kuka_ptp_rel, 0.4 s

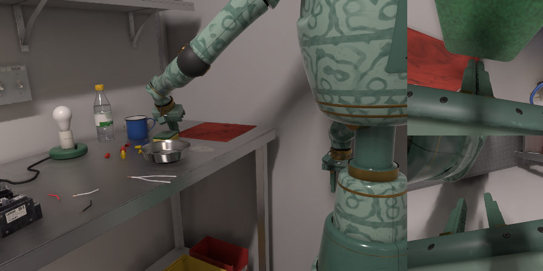R joints 3 -2 -50 59 21 -73 115, 210 -28 712, -1 0 -100, 71 71 0, 30. L joints 20 46 -13 55 93 -65 -40, 471 511 917, 44 -24 -87, 49 87 0, 2. Torso joints 513. Camera -807 570 1212, 96 -13 -24, -15 -99 -7

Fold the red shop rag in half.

L: PTP_REL {A1 -0.60, A2 0.15, A3 0.00, A4 0.93, A5 -0.16, A6 0.22, A7 0.60}
L: GRIP(0.5)
